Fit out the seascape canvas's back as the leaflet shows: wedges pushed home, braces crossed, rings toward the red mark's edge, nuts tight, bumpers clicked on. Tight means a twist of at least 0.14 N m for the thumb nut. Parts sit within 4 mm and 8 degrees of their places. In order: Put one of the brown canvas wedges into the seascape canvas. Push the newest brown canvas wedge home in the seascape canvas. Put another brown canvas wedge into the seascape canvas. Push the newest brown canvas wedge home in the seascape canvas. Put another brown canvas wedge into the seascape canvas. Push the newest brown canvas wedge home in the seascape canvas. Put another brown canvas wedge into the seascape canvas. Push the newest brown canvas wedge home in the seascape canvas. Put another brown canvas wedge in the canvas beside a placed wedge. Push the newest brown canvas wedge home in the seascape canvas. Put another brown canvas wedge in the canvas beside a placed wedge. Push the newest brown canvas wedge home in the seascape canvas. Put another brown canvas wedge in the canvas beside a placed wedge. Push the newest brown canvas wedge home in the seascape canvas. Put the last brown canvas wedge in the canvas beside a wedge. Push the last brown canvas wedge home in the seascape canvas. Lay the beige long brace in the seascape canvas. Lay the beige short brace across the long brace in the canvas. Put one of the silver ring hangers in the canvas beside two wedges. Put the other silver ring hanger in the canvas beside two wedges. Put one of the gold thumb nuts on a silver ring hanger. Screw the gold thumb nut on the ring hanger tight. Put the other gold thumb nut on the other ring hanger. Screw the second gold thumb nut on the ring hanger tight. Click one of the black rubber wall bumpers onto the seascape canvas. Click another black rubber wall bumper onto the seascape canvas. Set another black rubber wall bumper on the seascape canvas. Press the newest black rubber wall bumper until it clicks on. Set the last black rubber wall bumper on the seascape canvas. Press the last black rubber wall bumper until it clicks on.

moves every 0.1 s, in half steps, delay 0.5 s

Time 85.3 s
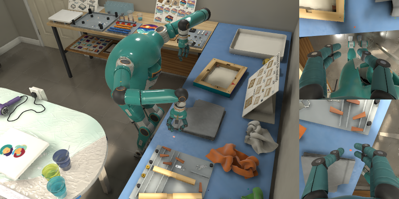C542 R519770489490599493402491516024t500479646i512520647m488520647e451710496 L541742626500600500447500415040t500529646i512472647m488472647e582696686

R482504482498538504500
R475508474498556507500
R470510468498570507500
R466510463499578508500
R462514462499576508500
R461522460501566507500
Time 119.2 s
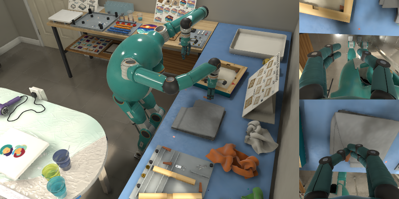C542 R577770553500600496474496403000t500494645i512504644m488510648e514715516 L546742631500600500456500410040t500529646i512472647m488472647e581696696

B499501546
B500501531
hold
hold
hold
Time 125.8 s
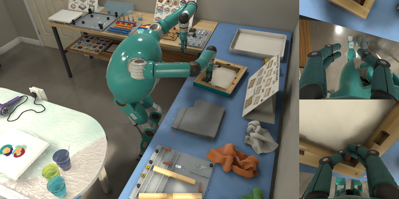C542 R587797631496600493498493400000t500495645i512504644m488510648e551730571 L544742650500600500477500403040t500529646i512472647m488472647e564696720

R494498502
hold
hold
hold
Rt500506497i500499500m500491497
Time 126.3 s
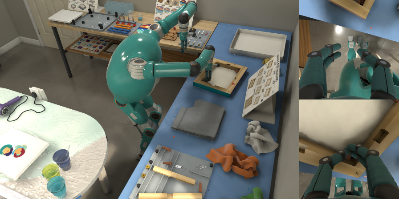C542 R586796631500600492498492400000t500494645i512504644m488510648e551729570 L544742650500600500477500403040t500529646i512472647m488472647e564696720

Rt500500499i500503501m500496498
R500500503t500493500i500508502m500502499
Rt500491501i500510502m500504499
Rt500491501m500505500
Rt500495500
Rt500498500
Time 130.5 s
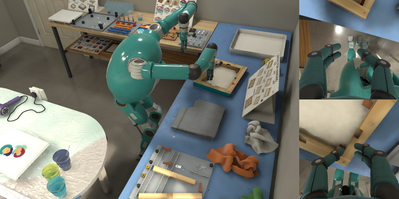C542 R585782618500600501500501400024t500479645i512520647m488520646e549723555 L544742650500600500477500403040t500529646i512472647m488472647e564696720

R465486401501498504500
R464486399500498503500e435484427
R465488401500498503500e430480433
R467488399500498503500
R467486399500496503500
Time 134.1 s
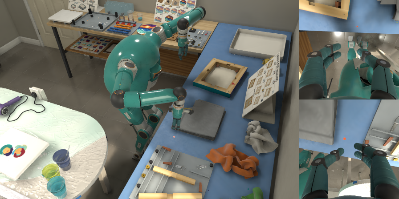C542 R520770498494600503485502401024t500479645i512520647m488520646e449710489 L541742629500600500457500410040t500529646i512472647m488472647e575696694

R478550456
R484548469
R487536479498500501500
R492522488
R498510494
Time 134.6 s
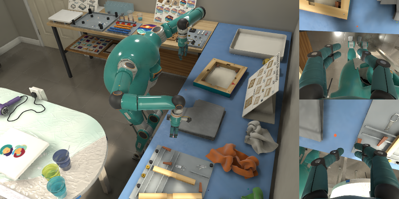C542 R514776487489599505492504400026t500478645i512521647m488521646e446712489 L541742629500600500457500410040t500529646i512472647m488472647e575696694

hold
hold
hold
hold
hold
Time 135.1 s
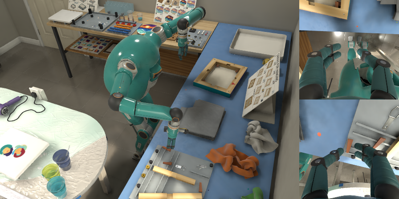C542 R510787479487599504494504400026t500478645i512521647m488521646e445714489 L541742629500600500457500410040t500529646i512472647m488472647e575696694

R501500502
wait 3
R500512500502496499500
R500526500502494499500
R498538501501494502500
R498540501
R500532500500498500500
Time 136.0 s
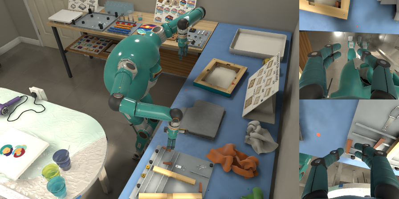C542 R510787479487599504494503400026t500478645i512521647m488521646e445715489 L541742629500600500457500410040t500529646i512472647m488472647e575696694

R500522500
R500512500
R500508500
hold
hold
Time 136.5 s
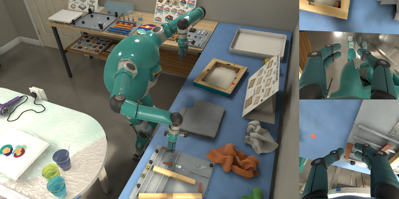C542 R510795479487599505498505400026t500478645i512521647m488521646e446717488 L541742629500600500457500410040t500529646i512472647m488472647e575696694

R500500500
hold
Rt500504500i500495500m500497500
Rt500505500m500496500
Rt500505500i500494500
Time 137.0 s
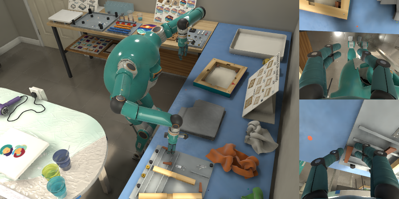C542 R510798479487599505498505400026t500478645i512521647m488521646e447718488 L541742629500600500457500410040t500529646i512472647m488472647e575696694

Rt500505500i500494500m500496500
Rt500505500i500494500m500496500
Rt500505500i500494499m500496500
Rt500505500i500494499m500496500
Rt500505500i500495500m500496500
Rt500505500i500496500m500496500
Rt500505500i500496500m500496500
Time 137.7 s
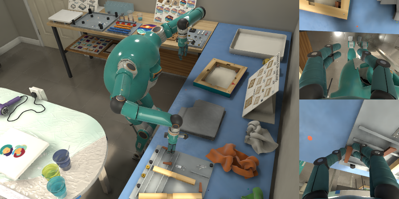C542 R510798479487599505498505400014t500484645i512514647m488517646e447718488 L541742629500600500457500410040t500529646i512472647m488472647e575696694

Rm500496500
Rt500501500i500499500m500499500
Rt500503498i500498498m500497498
Rt500506496i500495497m500494497
Rt500508496i500494497m500493497
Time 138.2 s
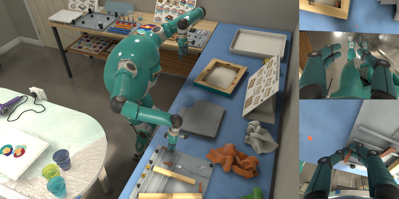C542 R510798479487599505498505400000t500492645i512507647m488511646e447718488 L541742629500600500457500410040t500529646i512472647m488472647e575696694

R500500500
R500496500
R500490500
R501476502
R505460506
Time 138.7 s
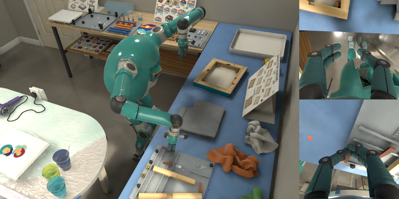C542 R510798479487599505498505400000t500494645i512504645m488511646e447718488 L541742629500600500457500410040t500529646i512472647m488472647e575696694

R513450518500502497500
R523448530500506497500
R537458550499510498500e520490499
R549470566497514497500e534496497
R555478574497516497500e541502499
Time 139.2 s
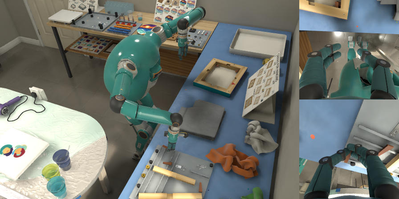C542 R510794479487599505498505400000t500494645i512503645m488511647e447718488 L541742629500600500457500410040t500529646i512472647m488472647e575696694

R558484580497516497500
R562480581497516497500
R559484581497516497500
R559482581496516495500
R559482581497518497500
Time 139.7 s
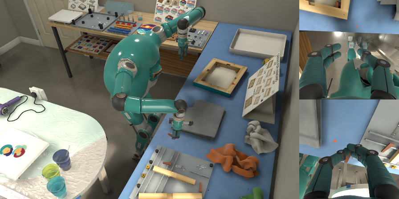C542 R519783492490599504489503401000t500494645i512503645m488511647e450714488 L541742629500600500457500410040t500529646i512472647m488472647e575695694

R559484581497518497500e572504517
R560484580496516495500e579498525
R560482580496516495500
R559482581497518497500
R557484583497516497500
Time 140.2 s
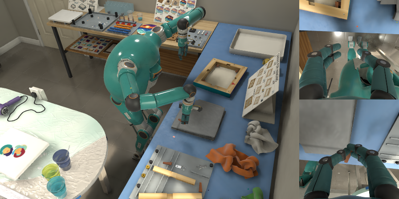C542 R536778515494600502474501403000t500494645i512503645m488511647e466718490 L541742629500600500457500410040t500529646i512472647m488472647e575696694

R558484580496516495500
R554484572496514495500
R543486560496512498500
R531490542499510498500
R521494527499506498500
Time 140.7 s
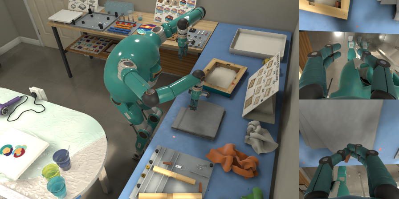C542 R552773537497600500458499409000t500495645i512503645m488511647e488718497 L541742629500600500457500410040t500529646i512472647m488472647e575696694

R509498513
hold
hold
B500501501
B502504506
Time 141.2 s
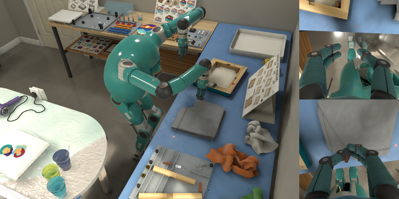C542 R564770554499600498448497415000t500495645i512503645m488511647e505717509 L541742629500600500457500410040t500529646i512472647m488472647e575696694

B504509515
B507515526
B510522536
B512527543
B513531549
B514533554
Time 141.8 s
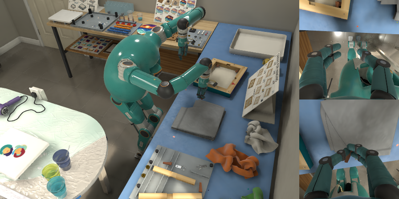C542 R565769556499600497448497414000t500495645i512503645m488511647e508717511 L541742630500600500457500410040t500529646i512472647m488472647e575696695

B514534556
B514534556
B514533553
B513530548
B511526542
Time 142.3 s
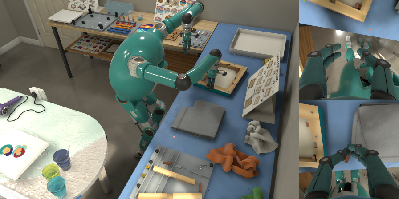C542 R585770581500600497461497408000t500495645i512503645m488511647e535717528 L551742651500600500471500404040t500529646i512472647m488472647e575696720

B508521534
B506514525
B504508514
hold
hold
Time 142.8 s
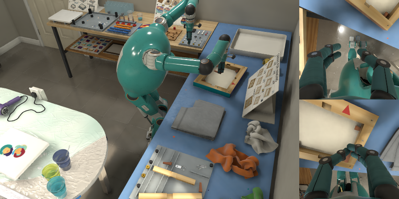C542 R607770622500600497481497402000t500495645i512503645m488511647e568717560 L559742684500600500491500400040t500529646i512472647m488472647e568696756

hold
hold
hold
hold
hold
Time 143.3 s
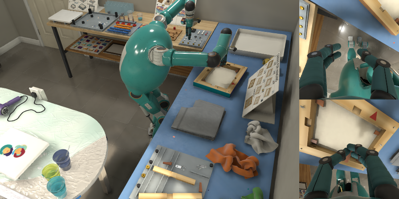C542 R613769640500600497489497401000t500495645i512503645m488511647e579717575 L559742697500600500499500400040t500529646i512472647m488472647e563696770

R503502510499508498500
R505504525496520495500
R511508543494534492500
R514512559489548491500
R517520569488554489500
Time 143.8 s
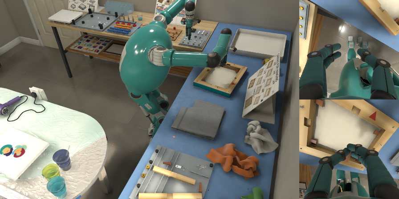C542 R613769639501600497489497401000t500495645i512503645m488511647e579717574 L559742696500600500499500400040t500529646i512472647m488472647e563696770

R520526575488550489500
R519534571491538492500
R516542565495524497500
R513542552497512497500
R510538539
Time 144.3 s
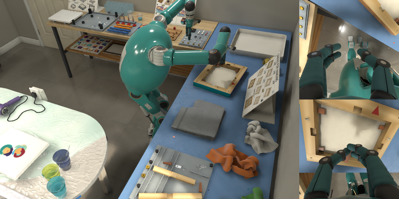C542 R615771648504600492464493407000t500495645i512503645m488511647e582717585 L559742696500600500499500400040t500529646i512472647m488472647e563696770

R508528528
R504520517
hold
R501502502
hold
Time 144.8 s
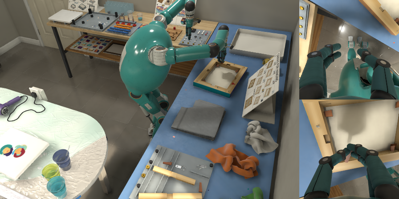C542 R619781666505598483437489423000t500495645i512503645m488511647e585721609 L559742696500600500499500400040t500529646i512472647m488472647e563696770

R500500500
hold
hold
hold
R499500498
